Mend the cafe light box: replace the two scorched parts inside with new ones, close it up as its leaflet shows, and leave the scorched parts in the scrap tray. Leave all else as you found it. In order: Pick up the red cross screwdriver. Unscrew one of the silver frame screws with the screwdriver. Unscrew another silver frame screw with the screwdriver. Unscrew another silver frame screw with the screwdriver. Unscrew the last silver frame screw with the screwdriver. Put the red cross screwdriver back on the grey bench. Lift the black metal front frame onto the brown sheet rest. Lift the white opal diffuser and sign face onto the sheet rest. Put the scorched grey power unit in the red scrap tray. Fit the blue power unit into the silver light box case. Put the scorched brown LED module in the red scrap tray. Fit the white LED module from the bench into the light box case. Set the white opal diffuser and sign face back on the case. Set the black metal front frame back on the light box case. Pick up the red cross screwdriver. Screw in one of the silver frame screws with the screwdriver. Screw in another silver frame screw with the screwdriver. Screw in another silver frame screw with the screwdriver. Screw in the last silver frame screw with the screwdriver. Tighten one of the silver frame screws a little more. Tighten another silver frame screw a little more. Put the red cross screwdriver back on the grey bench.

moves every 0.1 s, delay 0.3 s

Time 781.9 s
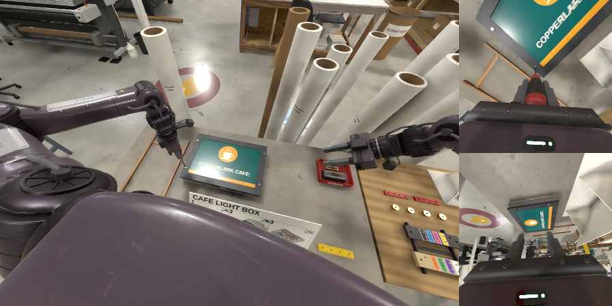C558 R585620323433571522469499405047e626557232 L443645341499600500522501402029e386558299 E523557

L500502498500511499500
hold
hold
hold
L500498498
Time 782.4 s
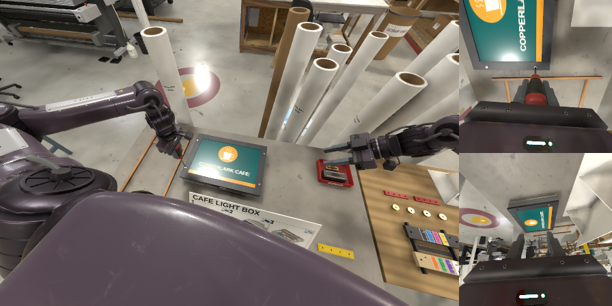C558 R585620323433571522469499405047e626557232 L443645341499600501467500406029e386558299 E523557

L500494498
L500490498
L500488498500499500500
L500493498500496500500
L500497498500491500500
L500499499500483500500
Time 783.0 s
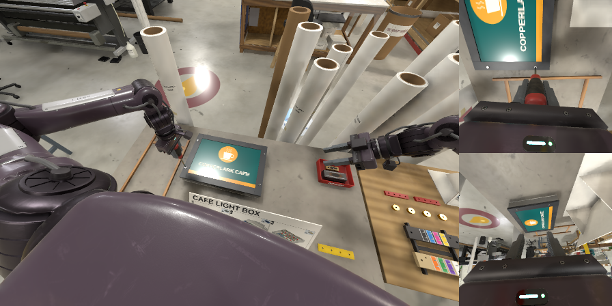C558 R585620322433571522469499405047e626557232 L443642341500600500467500406029e386557297 E523557

L500500500500476500500
L500500499500469500500
L501499498500462500500
L501499498500455500500
L501499499500451500500
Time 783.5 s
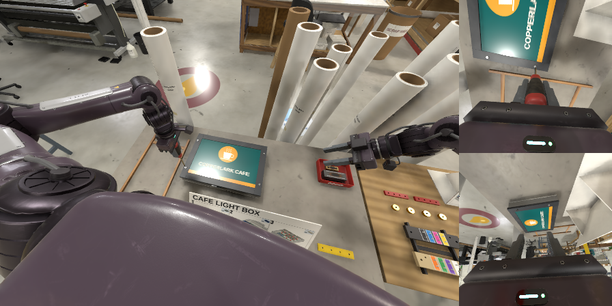C558 R585620323433571522469499405047e626557232 L443641341500600500504500400029e386557298 E523557

L501499499500449500500
L500500500500448500500
L500500500500449500500
L500499499500449500500
L500499498500449500500
